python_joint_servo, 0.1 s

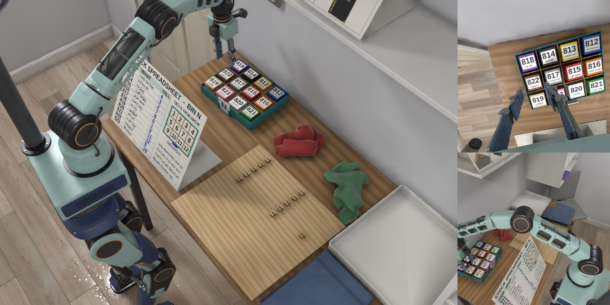R joints -12 60 16 58 -16 63 18, 647 217 940, 1 0 -100, 15 -99 0, 53. Torso joints 426. Base. Camera -92 -991 2251, 31 51 -80, 83 -56 -4
arm.servo_j([-0.210, 1.054, 0.275, 1.020, -0.274, 1.095, 0.321])
arm.gripper.move(0.053)
torso.move(0.426)
base.move(0.000, 0.000, 0.000)

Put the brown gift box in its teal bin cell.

arm.servo_j([-0.195, 1.041, 0.276, 1.044, -0.274, 1.086, 0.308])
arm.gripper.move(0.093)
